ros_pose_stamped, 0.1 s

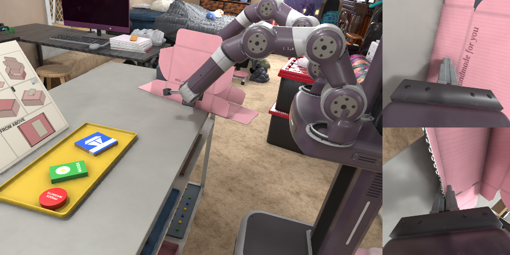R 567 -265 838, 27 43 -86, 22 84 49, 7. L 542 -62 854, 19 -88 -43, -3 -45 89, 0. Base. Camera 287 979 1283, 20 -86 -47, -96 -27 10
right_pose: {position: {x: 0.5666, y: -0.2649, z: 0.8385}, orientation: {x: 0.143, y: 0.954, z: 0.240, w: 0.108}}
right_gripper: {position: 0.0069}
left_pose: {position: {x: 0.5419, y: -0.0623, z: 0.8541}, orientation: {x: 0.845, y: 0.038, z: 0.090, w: 0.525}}
left_gripper: {position: 0.0000}
base: {forward: 0.0000, left: 0.0000, turn_left: 0.000}

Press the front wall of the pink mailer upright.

right_pose: {position: {x: 0.5679, y: -0.2620, z: 0.8397}, orientation: {x: 0.142, y: 0.962, z: 0.210, w: 0.104}}
right_gripper: {position: 0.0000}
left_pose: {position: {x: 0.5449, y: -0.0515, z: 0.8526}, orientation: {x: 0.835, y: 0.038, z: 0.093, w: 0.541}}
